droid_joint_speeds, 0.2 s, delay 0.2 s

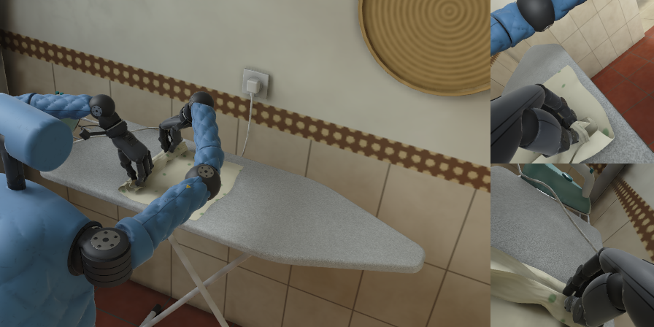R joints 108 16 -75 52 106 -75 -41, 702 -66 906, 0 -1 -100, 25 97 -1, 0, tips 17 46 120, 25 61 126, 6 62 126, -13 52 121. L joints 110 20 -82 95 106 -63 -15, 512 -53 908, 0 -1 -100, 0 100 -1, 0, tips 16 -51 121, 25 -66 123, 6 -62 126, -14 -59 121. Torso joints 176. Camera -645 -861 1930, 77 31 -56, 42 -91 7

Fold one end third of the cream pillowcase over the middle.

[0.00, 0.00, 0.00, 0.00, 0.00, 0.00, 0.00, 1.00, 0.000, 0.000, 0.000, 0.000, 0.000, 0.000, 0.000, 0.000, 0.000, 0.000, 0.000, 0.000, 0.00, 0.00, 0.00, 0.00, 0.00, 0.00, 0.00, 1.00, 0.000, 0.000, 0.000, 0.000, 0.000, 0.000, 0.000, 0.000, 0.000, 0.000, 0.000, 0.000, 0.000]
